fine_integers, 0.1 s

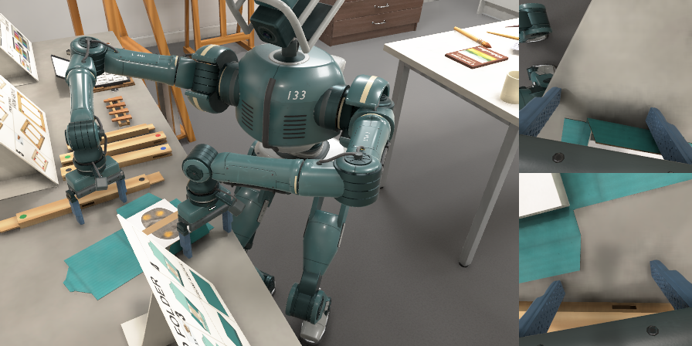R 443 -303 19, -1 -2 -100, 94 -33 0, 104. L 421 -16 21, 0 0 -100, 94 -33 0, 104. Base. Camera 1035 414 761, -72 -35 -60, -44 90 0
44280,-30313,1924,25524,18100,-259,10400,42095,-1568,2088,25600,18193,10,10352,0,0,0

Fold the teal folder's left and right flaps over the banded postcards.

44331,-30172,1301,25517,18096,-240,10400,41965,-1983,1610,25596,18171,22,10352,9,-2,-1
